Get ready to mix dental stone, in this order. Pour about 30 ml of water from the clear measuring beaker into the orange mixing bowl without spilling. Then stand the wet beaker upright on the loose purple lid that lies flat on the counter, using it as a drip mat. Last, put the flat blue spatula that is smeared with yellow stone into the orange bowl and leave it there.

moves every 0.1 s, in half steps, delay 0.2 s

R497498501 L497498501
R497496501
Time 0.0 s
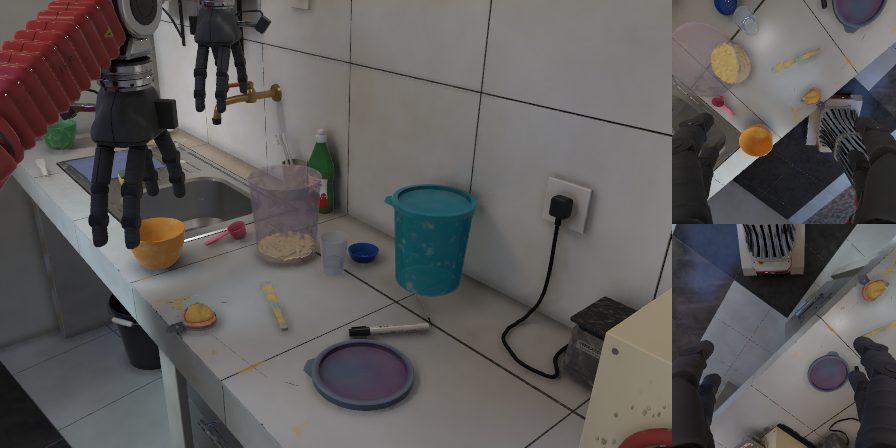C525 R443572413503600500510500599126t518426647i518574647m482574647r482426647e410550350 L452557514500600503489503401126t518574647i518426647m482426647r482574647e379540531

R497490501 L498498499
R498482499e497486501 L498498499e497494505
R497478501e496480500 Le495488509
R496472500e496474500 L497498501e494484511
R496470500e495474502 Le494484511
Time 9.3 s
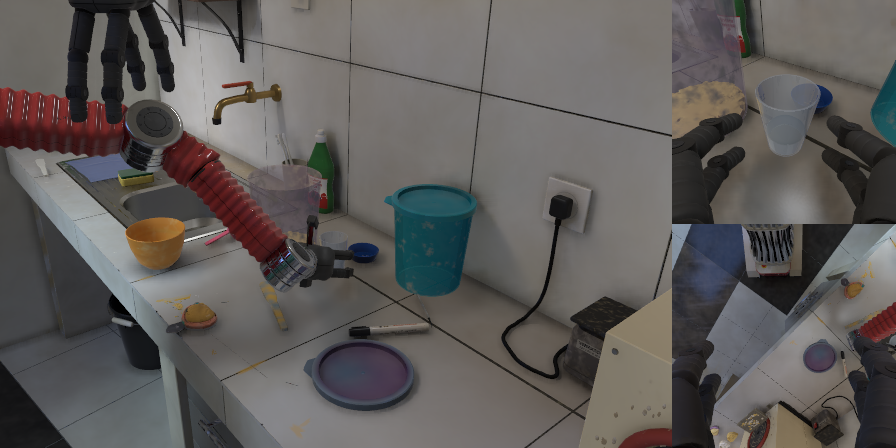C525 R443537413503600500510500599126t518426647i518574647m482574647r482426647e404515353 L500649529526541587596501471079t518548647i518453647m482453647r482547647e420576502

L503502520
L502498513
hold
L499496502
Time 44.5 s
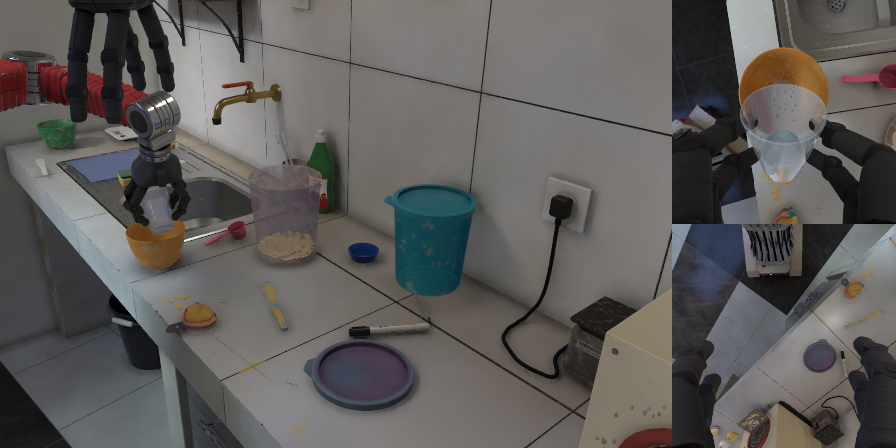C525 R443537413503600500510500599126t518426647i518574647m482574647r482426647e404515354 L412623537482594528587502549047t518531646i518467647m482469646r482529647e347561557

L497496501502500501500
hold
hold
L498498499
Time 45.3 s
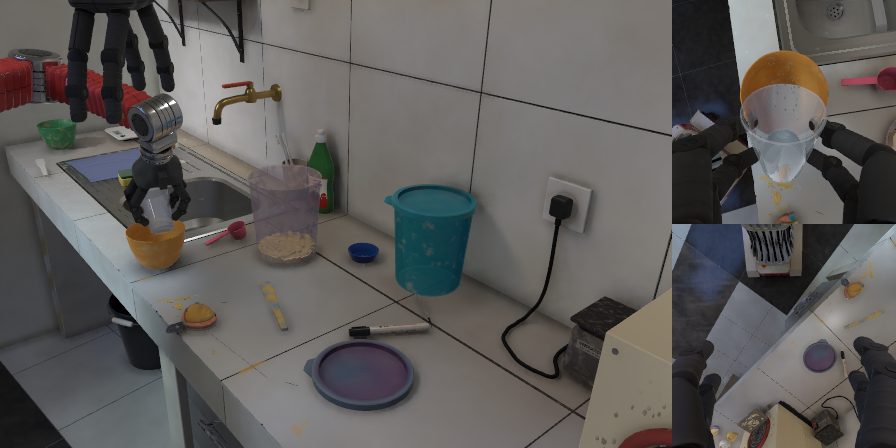C525 R443537413503600500510500599126t518426647i518574647m482574647r482426647e404515354 L412622537480593531587502549047t518531646i518467647m482469646r482529647e349561557

hold
L498498499498500499500
L497498501496500498500
L496498503495500497500
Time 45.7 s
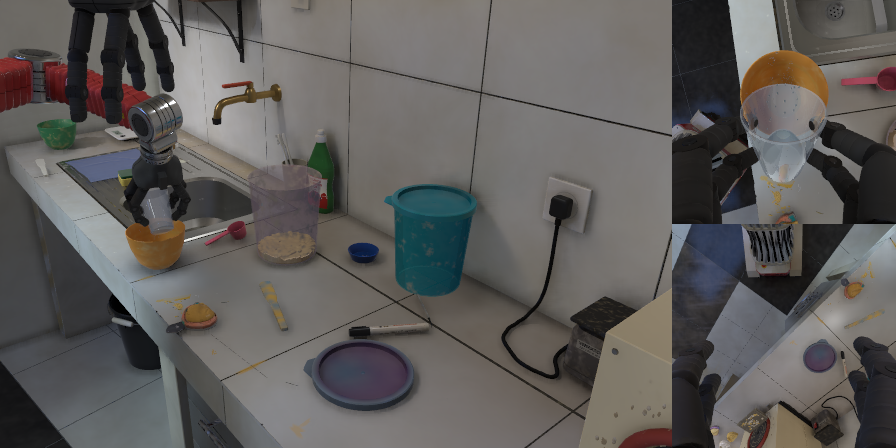C525 R443537413503600500510500599126t518426647i518574647m482574647r482426647e404515354 L412622537480593531587503549047t518531646i518467647m482469646r482529647e349561557

L497498505493500496500
L496500507491500495500
L496500507490500493500
L495502509489500492500e470518498
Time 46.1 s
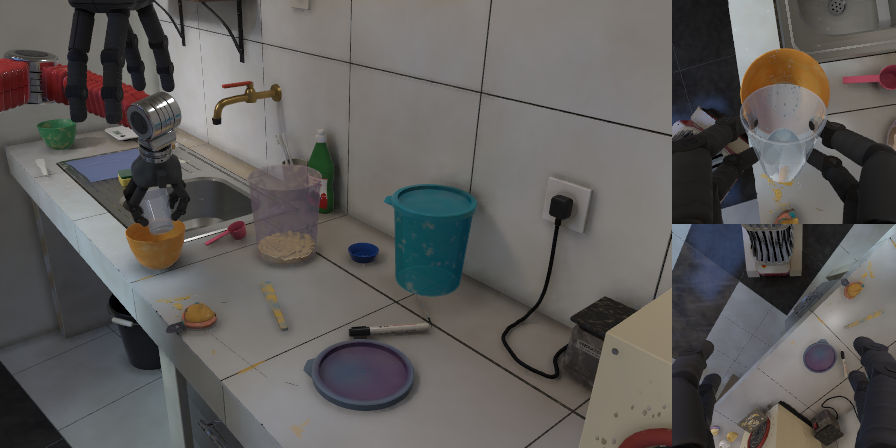C525 R443537413503600500510500599126t518426647i518574647m482574647r482426647e404515354 L412623537482595527587503549047t518531646i518467647m482469646r482529647e346561557

L495502509488500493500
L494500506486500493500
L494500506486500493500
L494500508486500493500
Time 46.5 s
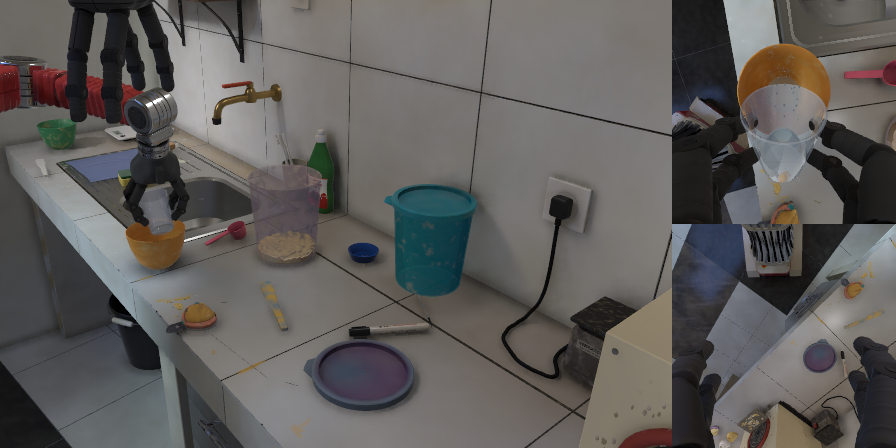C525 R443537413503600500510500599126t518426647i518574647m482574647r482426647e404515353 L411623539486597520587502548047t518531646i518467647m482469646r482529647e340564557

L494500508486500493500
L494500508486500493500
L494502511486500493500
L494502511487500491500
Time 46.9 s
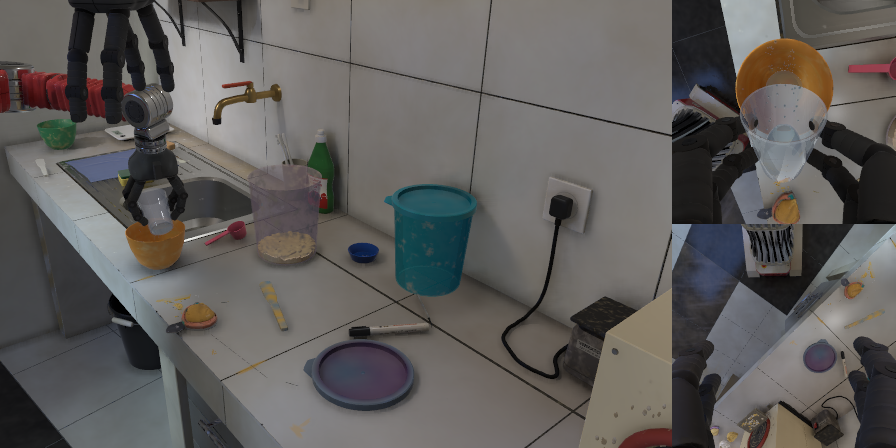C525 R443537413503600500510500599126t518426647i518574647m482574647r482426647e404515353 L410624541491599510588503548047t518531646i518467647m482469646r482529647e333566557

L493502510487500491500
L494502508486500493500
L496500507484500492500
L499500506484500492500
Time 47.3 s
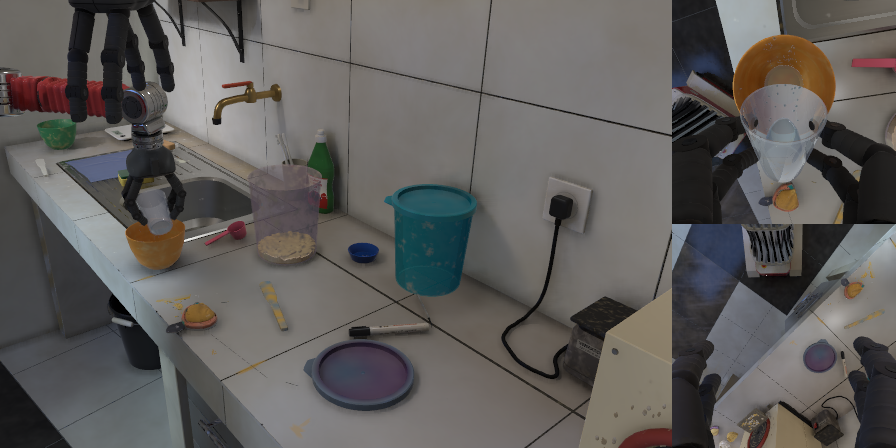C525 R443537413503600500510500599126t518426647i518574647m482574647r482426647e404515353 L409625543497600500588502548047t518531646i518467647m482469646r482529647e327569555

L497500505486500493500
L495500504486500493500
L495500504486500493500
L497500505488500493500e481520492
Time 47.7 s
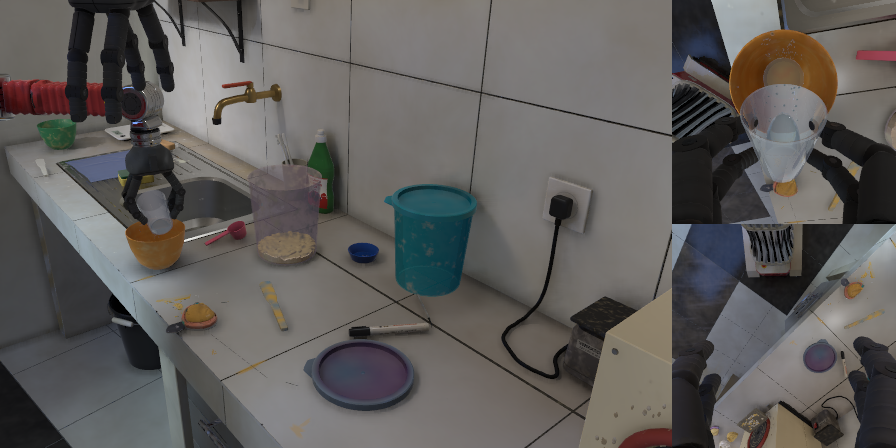C525 R443537413503600500510500599126t518426647i518574647m482574647r482426647e404515353 L408626544503599489588503548047t518531646i518467647m482469646r482529647e322571554

L497502505489500494500
L496500503489500494500
L496500503491500495500
L499498502495500497500
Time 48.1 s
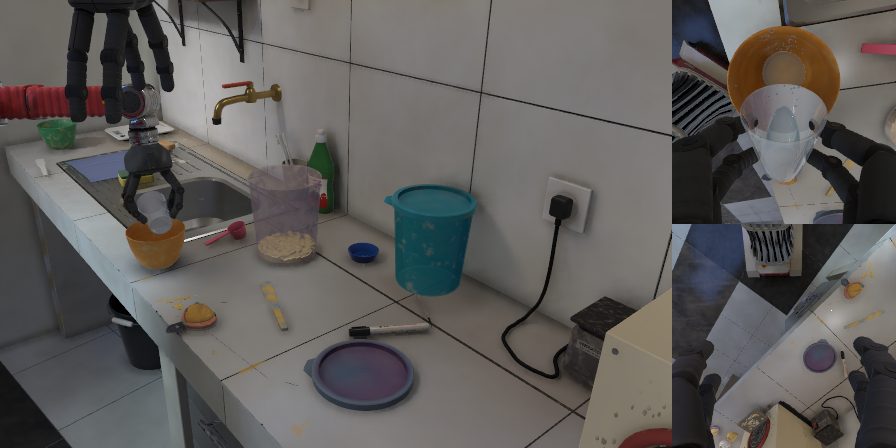C525 R443537413503600500510500599126t518426647i518574647m482574647r482426647e404515353 L408627545507598480588503547047t518531646i518467647m482469646r482529647e318574553

L499498502496500498500
hold
hold
hold
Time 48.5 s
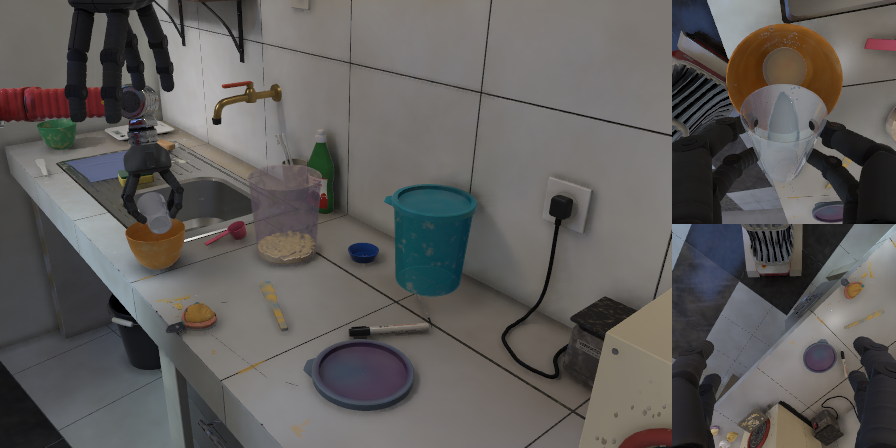C525 R443537413503600500510500599126t518426647i518574647m482574647r482426647e404515353 L408627545510596476588503547047t518531646i518467647m482469646r482529647e317575552

L498498499
hold
hold
hold
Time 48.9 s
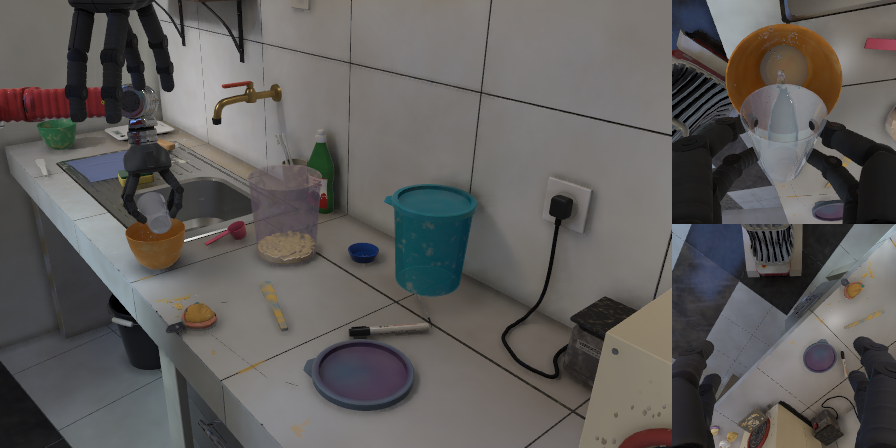C525 R443537413503600500510500599126t518426647i518574647m482574647r482426647e404515353 L408627546510596475588503547047t518531646i518467647m482469646r482529647e317575552

hold
hold
hold
hold
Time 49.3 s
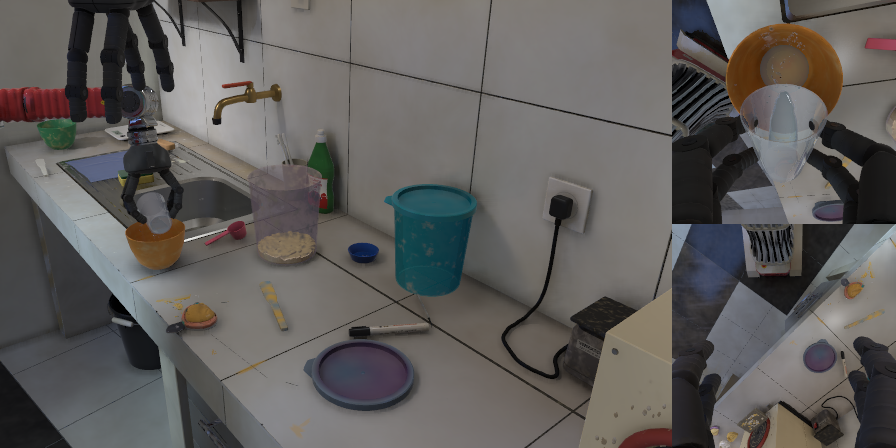C525 R443537413503600500510500599126t518426647i518574647m482574647r482426647e404515353 L408627545510596475588503547047t518531646i518467647m482469646r482529647e317575552

hold
hold
hold
hold
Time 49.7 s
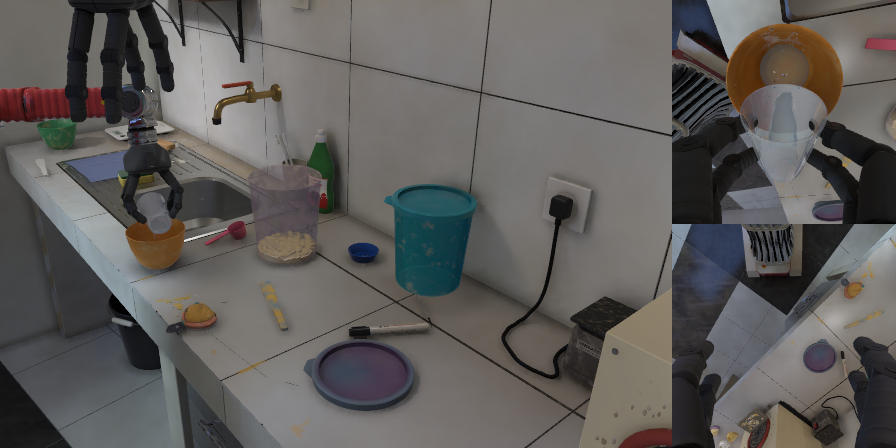C525 R443537413503600500510500599126t518426647i518574647m482574647r482426647e404515353 L408627545510596475588503547047t518531646i518467647m482469646r482529647e317575552

hold
hold
hold
hold
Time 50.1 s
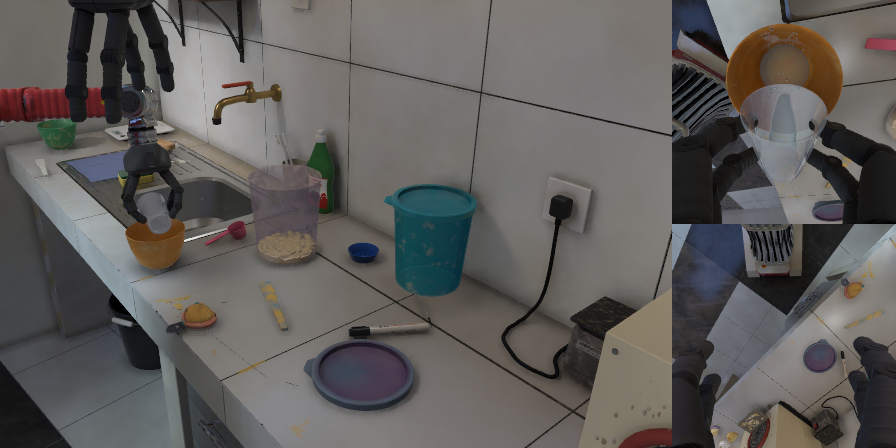C525 R443537413503600500510500599126t518426647i518574647m482574647r482426647e404515353 L408627545510596475588503547047t518531646i518467647m482469646r482529647e317575552

hold
hold
hold
hold
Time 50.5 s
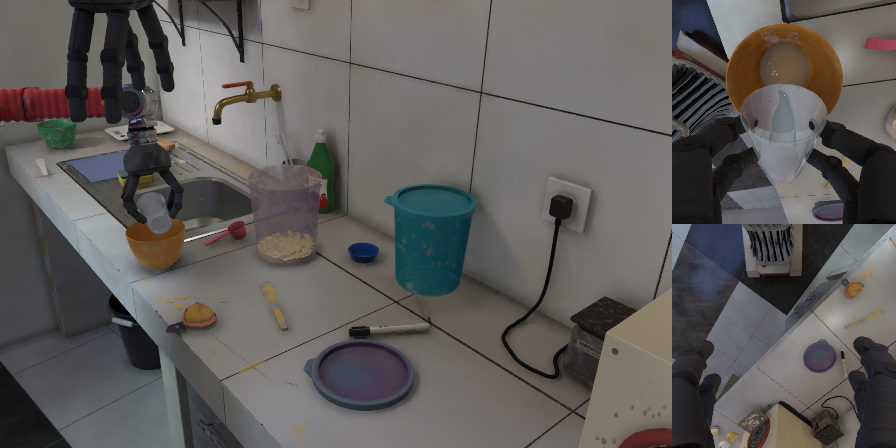C525 R443537413503600500510500599126t518426647i518574647m482574647r482426647e404515353 L408627545510596475588503547047t518531646i518467647m482469646r482529647e317575552

hold
hold
Lt501484495i499522494m499522494r499480494
Li499522494m499522494r499480494
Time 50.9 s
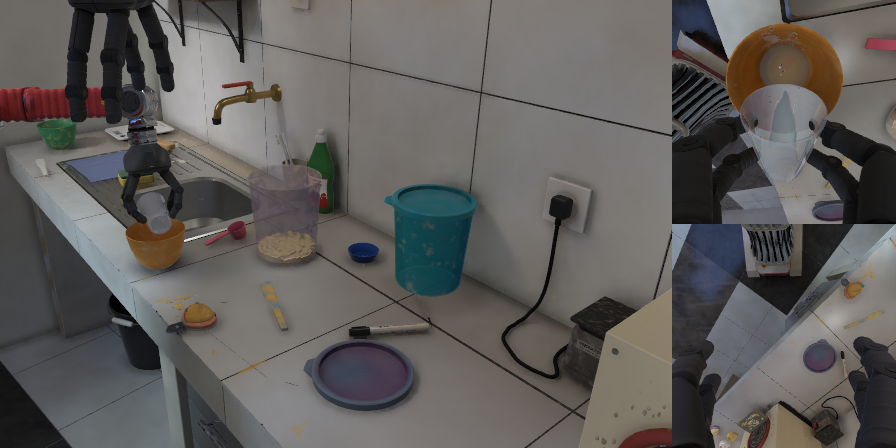C525 R443537413503600500510500599126t518426647i518574647m482574647r482426647e404515353 L408627545510596475588503547047t518531646i518467647m482469646r482529647e317575552

Li499522494m499522494r499480494
Li499521495m499522494r499480494
Li499521495m499522494r499480494
Li499521495m499522494r499480494
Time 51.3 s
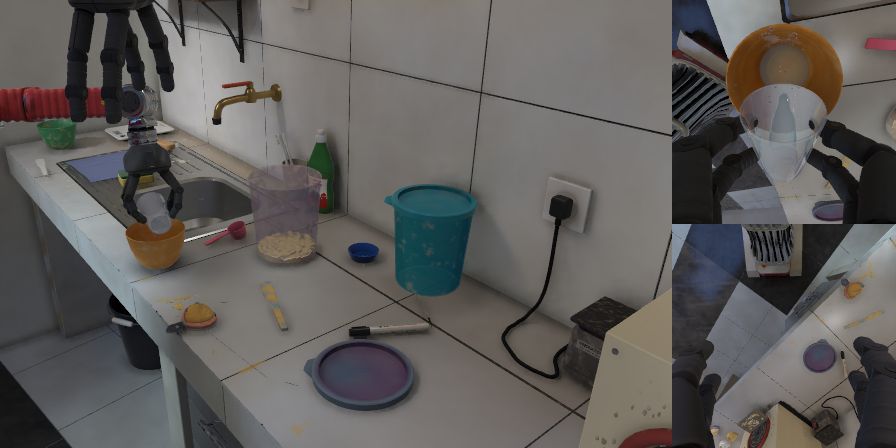C525 R443537413503600500510500599126t518426647i518574647m482574647r482426647e404515353 L408627545510596475588503547047t519530646i518467647m482469646r482529647e317575552

Li499521495m499522494r499480494
Li499521495m499522494r499480494
Li499521495m499522494r499480494
hold
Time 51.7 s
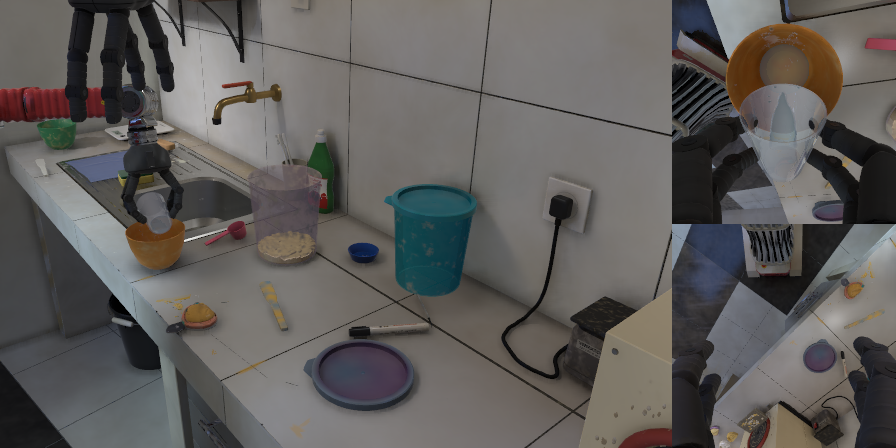C525 R443537413503600500510500599126t518426647i518574647m482574647r482426647e404515353 L408627545510596475588503547047t519530646i518467647m482469646r482529647e317575552

hold
hold
hold
hold
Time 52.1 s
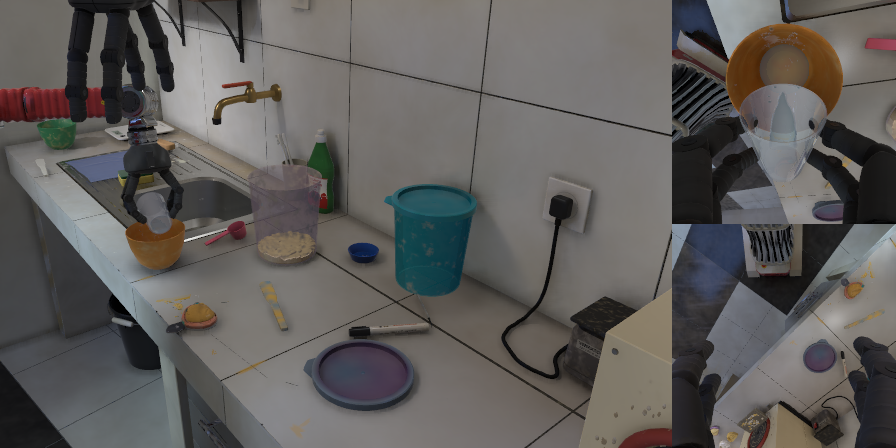C525 R443537413503600500510500599126t518426647i518574647m482574647r482426647e404515353 L408627545510596475588503547047t519530646i518467647m482469646r482529647e317575552

hold
hold
hold
L500496500502500501500
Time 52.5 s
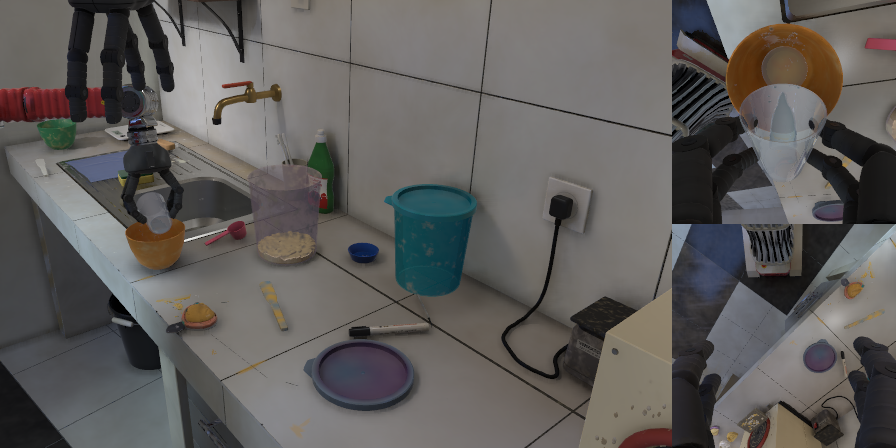C525 R443537413503600500510500599126t518426647i518574647m482574647r482426647e404515353 L408627545510596475588503547047t519530646i518467647m482469646r482529647e317575552

L501496498505500503500
L502494496509500505500
L502494496512500507500
L501494494516500508500
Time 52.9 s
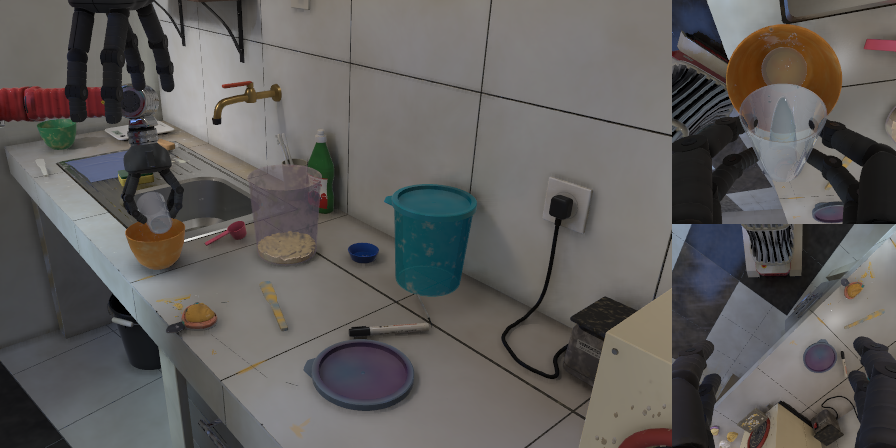C525 R443537413503600500510500599126t518426647i518574647m482574647r482426647e404515353 L408627545509597477588503547047t519530646i518467647m482469646r482529647e317575552

L501494494518500509500
L502492492519500510500
L502492492519500510500
L503492490521500511500
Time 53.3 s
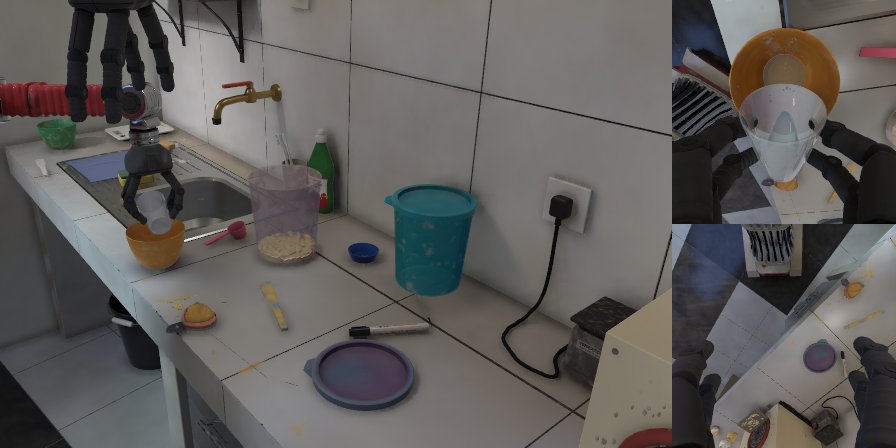C525 R443537413503600500510500599126t518426647i518574647m482574647r482426647e404515353 L408626544503599487588503547047t519530646i518467647m482469646r482529647e321572554

L503492490521500511500
L506492489519500510500
L506494489519500510500
L506494489519500510500
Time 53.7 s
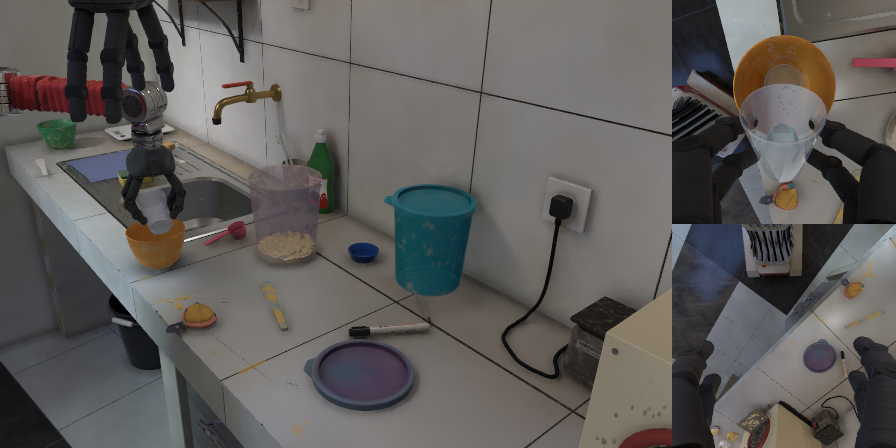C525 R443537413503600500510500599126t518426647i518574647m482574647r482426647e404515353 L409625542496600502588503548047t519530646i518467647m482469646r482529647e328568556

L507494488519500510500
L507492486519500510500
L507492486519500510500
L507492488518500509500
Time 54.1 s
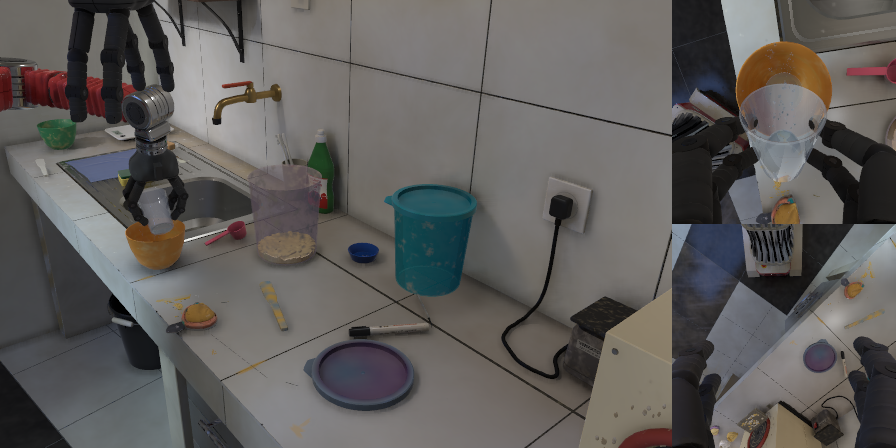C525 R443537413503600500510500599126t518426647i518574647m482574647r482426647e404515353 L411624540488598516588503548047t519530646i518467647m482469646r482529647e337564557

L505494491514500507500
L503496495509500505500
L500496496507500504500
hold
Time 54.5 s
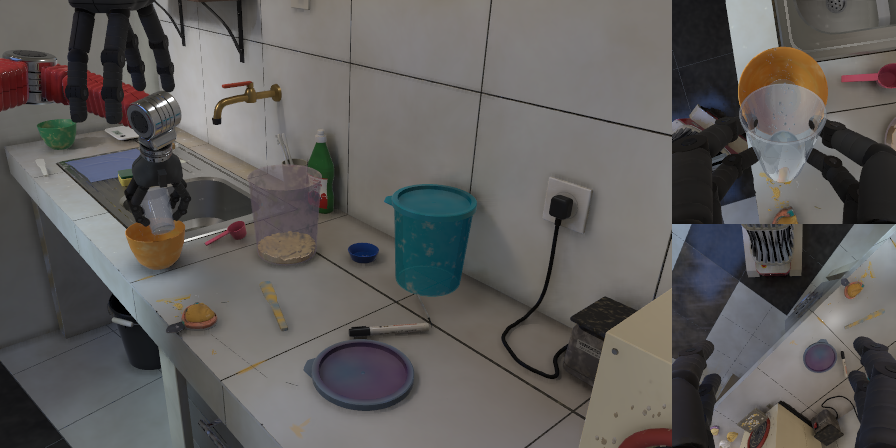C525 R443537413503600500510500599126t518426647i518574647m482574647r482426647e404515353 L412623537482594528587502549047t519530646i518467647m482469646r482529647e347561557

hold
hold
hold
hold
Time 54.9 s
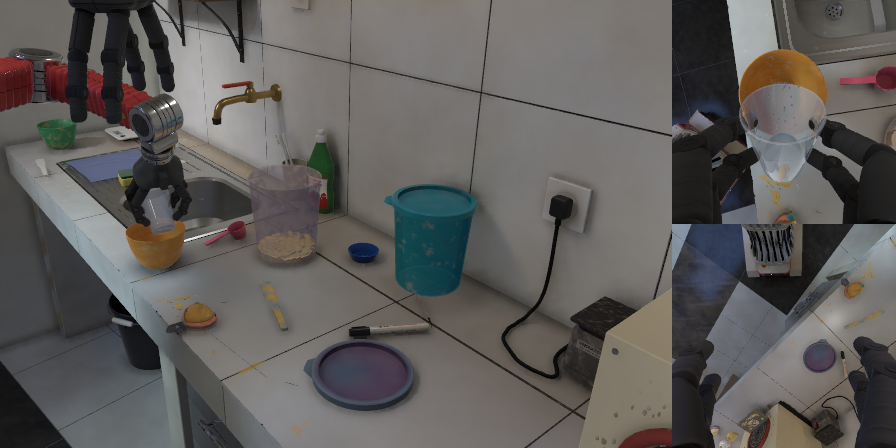C525 R443537413503600500510500599126t518426647i518574647m482574647r482426647e404515353 L413622537481593531587502549047t519530646i518467647m482469646r482529647e349560557

hold
hold
hold
L499498497
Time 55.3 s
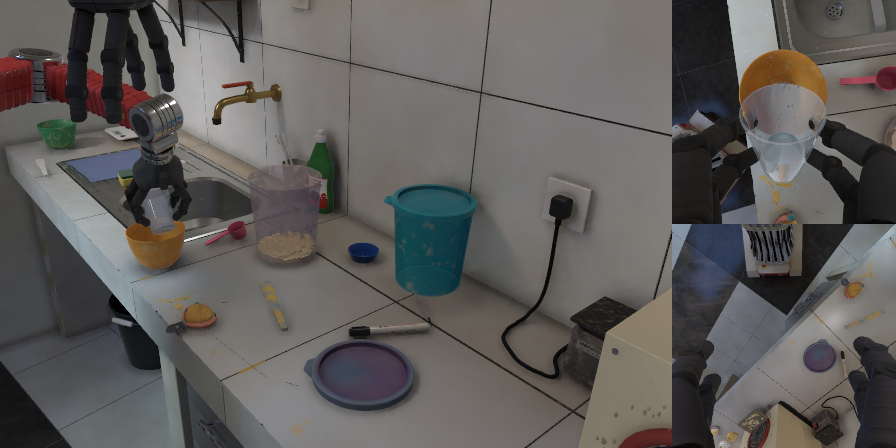C525 R443537413503600500510500599126t518426647i518574647m482574647r482426647e404515353 L413622537481593531587502549047t519530646i518467647m482469646r482529647e349560557

L500496496502500501500
L501496489504500505500
L503496486508500506500
L506494480511500506500
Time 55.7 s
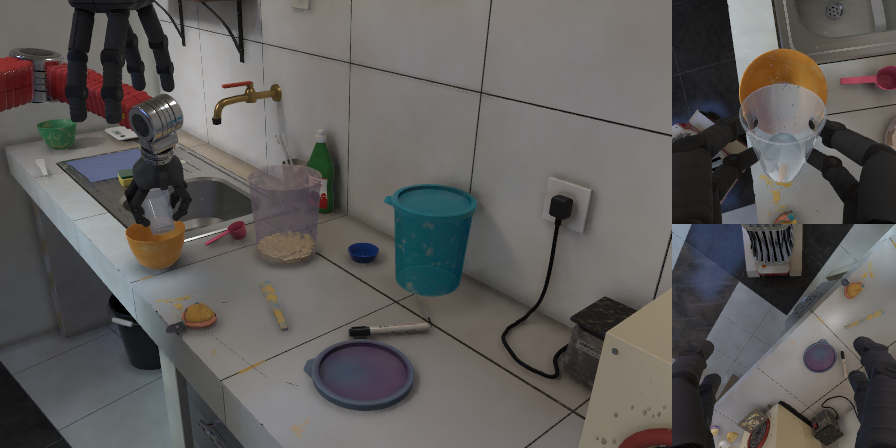C525 R443537413503600500510500599126t518426647i518574647m482574647r482426647e404515353 L413622537480593531587502549047t519530646i518467647m482469646r482529647e350560557

L509492475512500507500
L510492472513500509500
L514492469515500510500
L516492465519500510500
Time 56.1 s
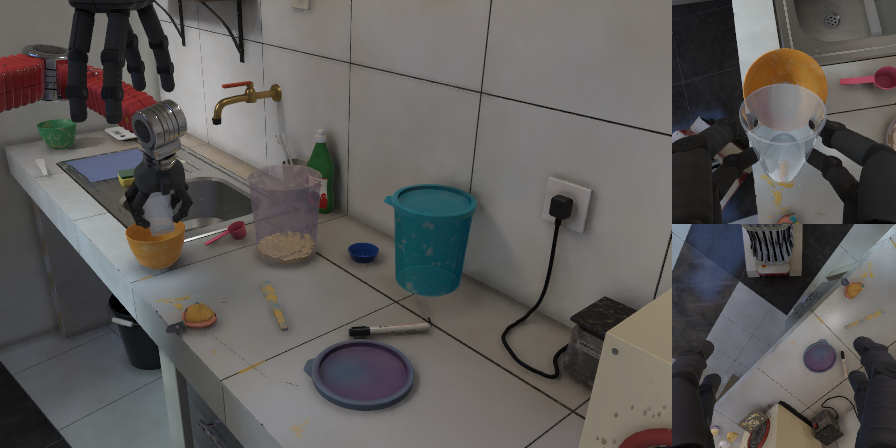C525 R443537413503600500510500599126t518426647i518574647m482574647r482426647e404515353 L414622533476590537587503549047t519530646i518467647m482469646r482529647e358558556

L518492462519500510500e583480471
L523492465519500508500e580480468
L528494468518502505500
L530498468519504503500
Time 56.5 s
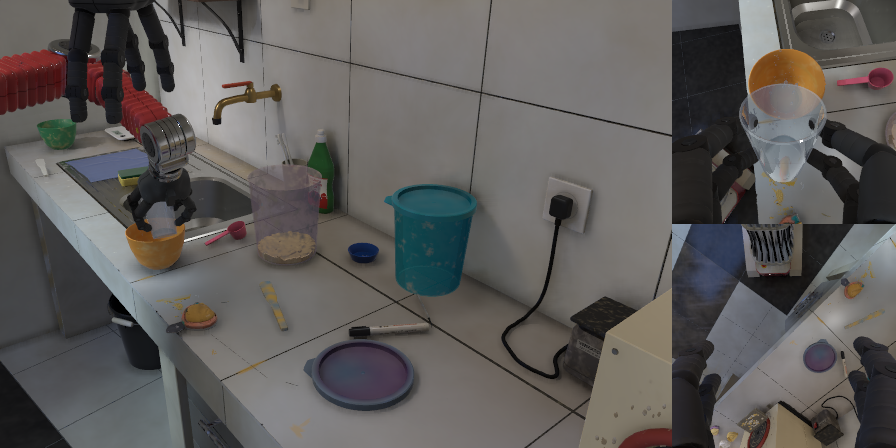C525 R443537413503600500510500599126t518426647i518574647m482574647r482426647e404515353 L417620526470582548587503549047t519530646i518467647m482469646r482529647e374555551

L534498466520508501500
L536498467518512500500
L540500467519516503500
L542502468519520503500e569492442
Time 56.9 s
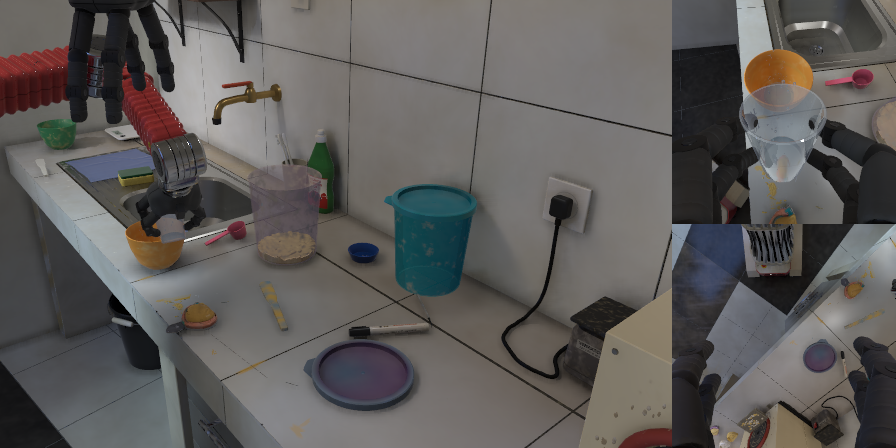C525 R443537413503600500510500599126t518426647i518574647m482574647r482426647e404515353 L424620518469574560588499547047t519530646i518467647m482469646r482529647e389553543

L546502468519524503500e567486438
L549500472519526503500
L547502475516528504500
L549504476515530506500
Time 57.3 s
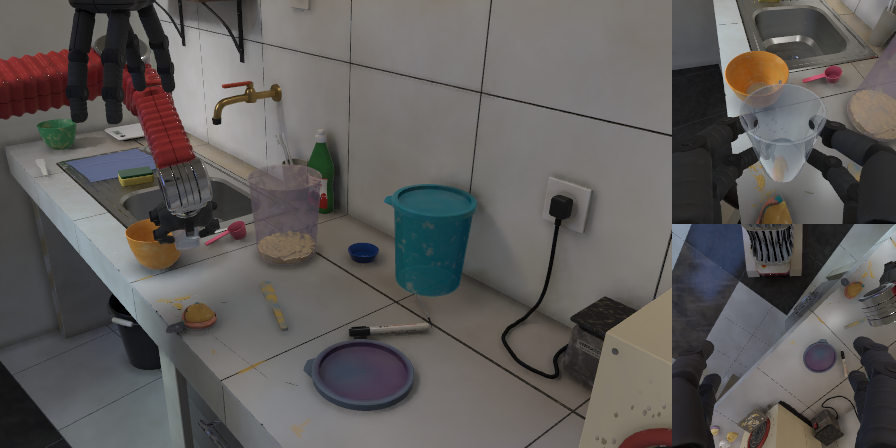C525 R443538413503600500510500599126t518426647i518574647m482574647r482426647e404515354 L434620511477564573594495534047t519530646i518467647m482469646r482529647e403551531

L550502474515530506500
L552500471513530505500
L550500470512530504500
L549500472511528506500e529496454
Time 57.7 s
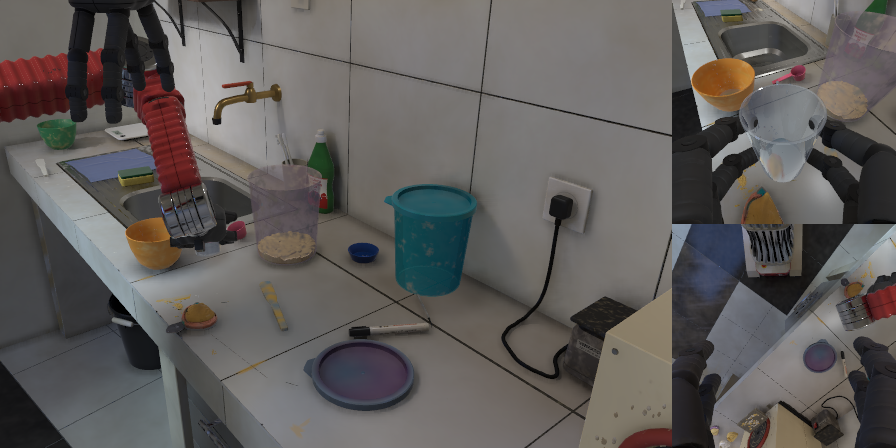C525 R443537413503600500510500599126t518426647i518574647m482574647r482426647e404515354 L444621505490555583599497514047t519530646i518467647m482469646r482529647e412552521

Re501498498 L550502470509526505500e529496450
L548504464507524504500
L546502463505524503500
L542508463505524503500
